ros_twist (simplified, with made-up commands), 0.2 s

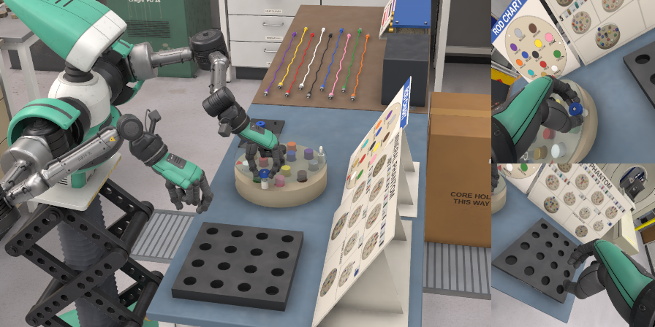R 433 -342 182, 0 0 -100, 100 1 0, 31, tips 15 24 124, 23 70 125, 6 70 125, -10 40 66, -22 39 59. L 541 -51 95, 0 0 -100, -98 -17 0, 23, tips 15 -27 125, 24 -64 126, 6 -66 126, -10 -40 66, -21 -39 59. Base. Camera 849 -1540 1039, -20 83 -52, 98 20 -5

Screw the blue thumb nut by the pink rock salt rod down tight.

right_twist: {linear: {x: 0.000, y: 0.000, z: 0.000}, angular: {x: 0.00, y: 0.00, z: 0.00}}
right_gripper: {position: 0.030}
right_thumb: {thumb_x: 0.000, thumb_y: 0.000, thumb_z: 0.000}
right_index: {index_x: 0.000, index_y: 0.000, index_z: 0.000}
right_middle: {middle_x: 0.000, middle_y: 0.000, middle_z: 0.000}
right_ring: {ring_x: 0.000, ring_y: 0.000, ring_z: 0.000}
right_little: {little_x: 0.000, little_y: 0.000, little_z: 0.000}
left_twist: {linear: {x: -0.002, y: -0.001, z: 0.001}, angular: {x: 0.01, y: 0.01, z: -2.09}}
left_gripper: {position: 0.005}
left_thumb: {thumb_x: 0.008, thumb_y: -0.077, thumb_z: -0.029}
left_index: {index_x: -0.008, index_y: 0.034, index_z: -0.013}
left_middle: {middle_x: -0.005, middle_y: 0.049, middle_z: -0.019}
left_ring: {ring_x: 0.000, ring_y: 0.001, ring_z: -0.018}
left_little: {little_x: 0.004, little_y: 0.000, little_z: -0.015}
cmd_vel: {linear: {x: 0.000, y: 0.000}, angular: {z: 0.00}}
